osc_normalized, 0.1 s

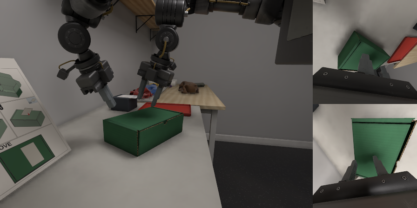R 537 -98 933, 34 -3 -94, -93 12 -34, 47. L 623 -3 933, -22 -41 -88, 6 -91 41, 0. Base. Camera 348 469 1052, 25 -94 -22, -96 -26 1

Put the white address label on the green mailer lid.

[0.058, -0.128, -0.007, -0.004, -0.020, 0.006, 0.14, 0.000, 0.000, 0.000, 0.000, 0.000, 0.000, 1.00, 0.000, 0.000, 0.000]
